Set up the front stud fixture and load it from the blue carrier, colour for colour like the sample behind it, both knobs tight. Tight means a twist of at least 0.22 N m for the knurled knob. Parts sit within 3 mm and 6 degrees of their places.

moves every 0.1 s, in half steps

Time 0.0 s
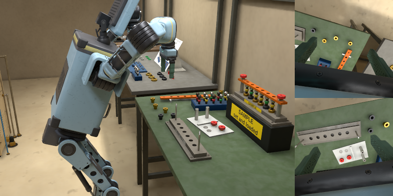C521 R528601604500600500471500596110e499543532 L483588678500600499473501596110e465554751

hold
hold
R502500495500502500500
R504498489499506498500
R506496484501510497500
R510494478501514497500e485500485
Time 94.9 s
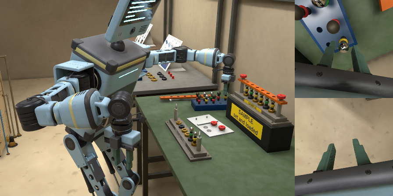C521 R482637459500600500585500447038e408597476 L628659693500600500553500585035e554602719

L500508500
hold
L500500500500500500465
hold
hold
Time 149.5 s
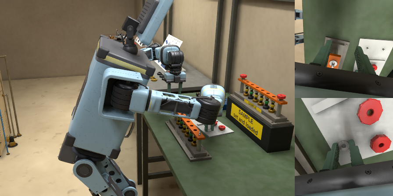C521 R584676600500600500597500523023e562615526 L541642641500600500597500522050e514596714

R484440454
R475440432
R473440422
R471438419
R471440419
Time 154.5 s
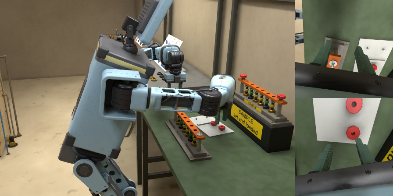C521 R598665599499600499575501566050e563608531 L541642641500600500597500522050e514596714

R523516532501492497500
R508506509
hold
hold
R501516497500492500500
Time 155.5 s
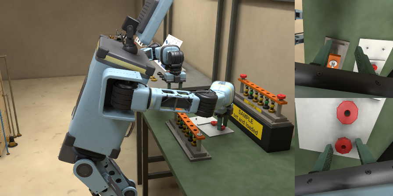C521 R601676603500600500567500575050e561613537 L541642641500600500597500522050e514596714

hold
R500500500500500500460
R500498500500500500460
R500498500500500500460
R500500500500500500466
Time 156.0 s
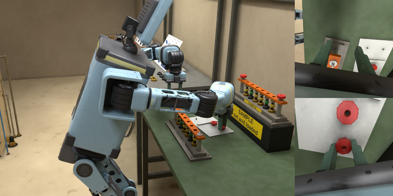C521 R601676603500600500567500575031e561613537 L541642641500600500597500522050e514596714

hold
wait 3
R493476490500498500500
R485452476500496500500 L504500498500498500500
R471442449500492500500 L527504486500492500500
R456448425498490501500 L556512473500484500500
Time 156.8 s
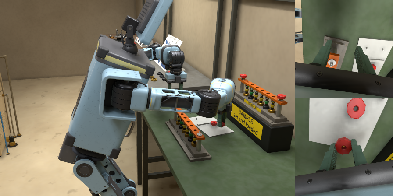C521 R598668598501600501564499577031e563609528 L543643640500600500597500525050e516596713

R451450414499488503500 L580520463500478500500
R451452412499488503500 L593526457502476499500
R450452415499488503500 L594534456502474499500
R450450415498488501500 L593540457500474500500
R449450413498486501500 L591546458499474498500e547518438
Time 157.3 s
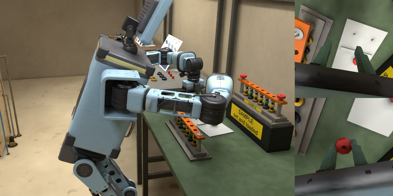C521 R584654575501600500555499583031e561603501 L567650629499600500589501546050e531601698

R449452413499486503500 L589550459501474497500e544518435
R450452415499488503500 L591552458501474497500e542520431
R449452413499488503500 L589550459499474498500
R449456413499488503500e455476413 L575542467499478498500
R450464415500488500500 L557530475499482498500
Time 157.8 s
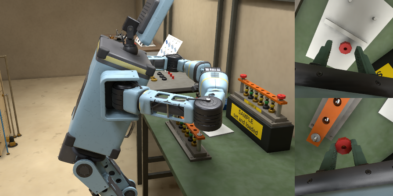C521 R571641552500600500545499589031e552597478 L589663618499600500576501565050e541606679

R454484426500488500500 L531520486
R466502443499490503500 L511506495
R482506469
hold
R500500500
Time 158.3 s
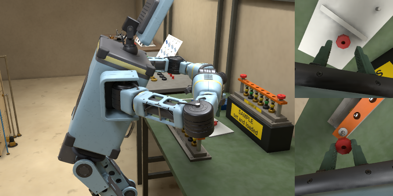C521 R563640540500600500539500592031e543597466 L593666616500600500573501568050e543607676

hold
hold
L500506500500508500500
L500514500500516500500
L499520498500522500500
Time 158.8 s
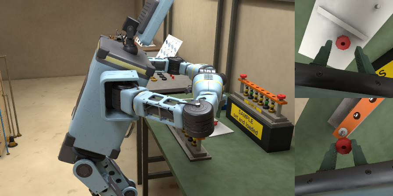C521 R563640540500600500539500592031e543597466 L593667616500600500577500564050e542608675

L499524498500526500500
L499530498500518500500
L499534498500508500500
L500522500
L501508502
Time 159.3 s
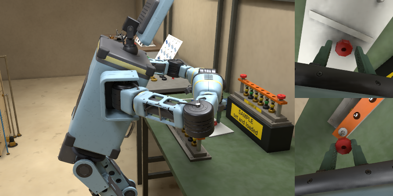C521 R563640540500600500539500592031e543597466 L593674616500600500585500553050e542612675

hold
L500500500500500500460
L500500500500500500460
L500500500500500500460
hold
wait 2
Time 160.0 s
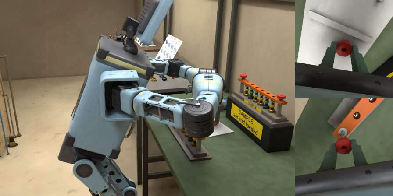C521 R563640540500600500539500592031e543597466 L593674616500600500585500553031e542612675

L496474500500498500500
L489448500500492500500e500468511
L473442503500482500500
L454452505500472500500
L444458507500466500500
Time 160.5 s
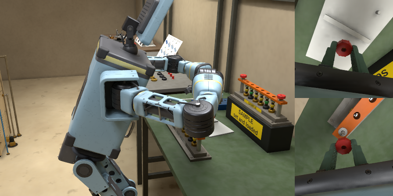C521 R563640540500600500539500592031e543597466 L587663617500600500577500563031e541606680

L443458505500464500500
L443462503501464502500
L443462503501464502500
L443460505501464502500
L443462505498464501500e485478526
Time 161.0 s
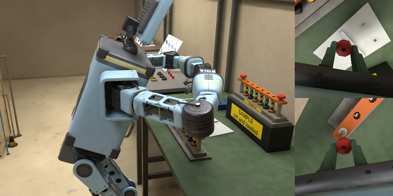C521 R563640540500600500539500592031e543597466 L572653618500600500552499585031e537602688

L443462505498464501500
L443462505500466500500
L445464504501466502500
L445464504501464502500
L443470505500464500500
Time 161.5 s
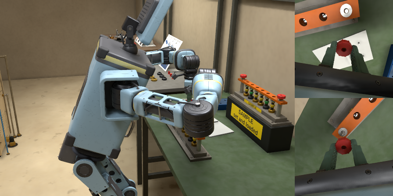C521 R563640540500600500539500592031e543597466 L557642620500600500521500598031e534597693

L441476506500466500500
L450484505498472501500
L462492503499478503500
L479498503501488502500
L494500501
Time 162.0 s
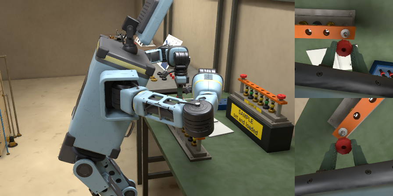C521 R563640540500600500539500592031e543597466 L545639621500600500498500600031e531595697

hold
hold
R491510504 L489510500
R482520508 L478520501e496504506
R484522509 L480522500
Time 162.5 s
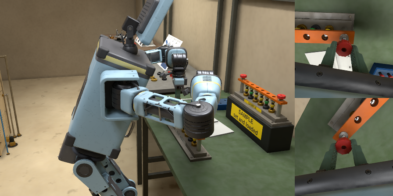C521 R561643541500600500539500592031e543598466 L542642621500600500498500600031e531596697

R492518506 L489516500
R498516501 L496516500
R500516500 L500516500
R500516500 L500516500
R500516500 L500516500
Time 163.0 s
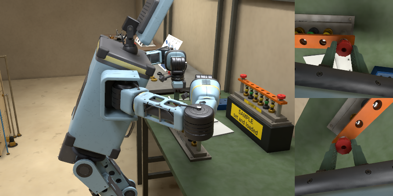C521 R561647541500600500539500592031e544600467 L542646621500600500498500600031e531598698

R500510500 L500510500
hold
hold
R500504500500542500500 L500504500500544500500
R500504500500584500500 L500504500500588500500
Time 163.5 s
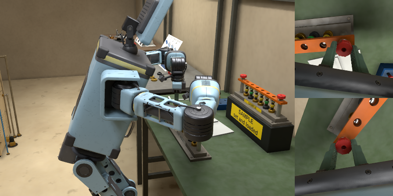C521 R560647541500600500557500582031e543601466 L542646621500600500519500598031e531599698

R500504500500600500500e499496498 L500504500500606500500
R500504500500602500500 L500504500500610500500
R501504502500602500500 L500504500501610502500e500500500
R501504502500602500500 L500504500501608502500
R501504502500604500500 L500504500501610502500
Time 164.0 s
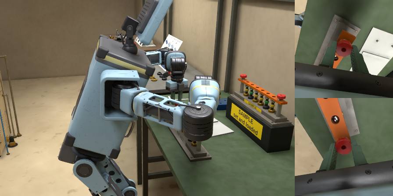C521 R560648541500600500600500503031e543600466 L542646621501600500593500537031e531600698

R501504502500602500500 L500504500501608502500
R503504501500604500500 L500504500501610502500
R503504501500602500500e501496502 L500504500501608502500e500500500
R503504501500602500500 L500504500501608502500
R503504501500602500500 L500504500501608502500
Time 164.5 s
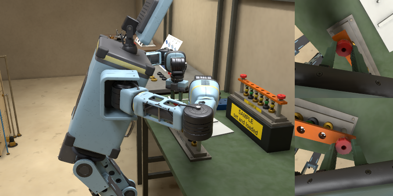C521 R560648541500600500560500420031e543600466 L542646621501600499581499441031e530600698

R503504501500602500500 L498504501501608502500
R503504501500602500500e502496504 L498504501501608502500
R503504501500604500500 L498504501503610501500
R502504499500602500500 L498504501503608501500e503498497
R502504499500602500500 L498504501503608501500
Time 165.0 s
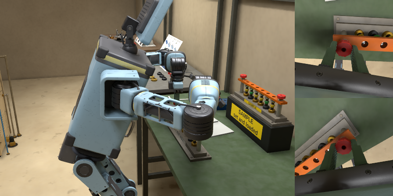C521 R560648541500600500471500404031e543600466 L542647621500600499494499400031e530601698

R502504499500602500500 L498504501503610501500
R502504499500604500500e500498500 L498504501503610501500
R502504499500604500500 L498504501503608501500
R502504499500602500500 L498504501503608501500
R502504499500596500500 L498504501503602501500e502498499
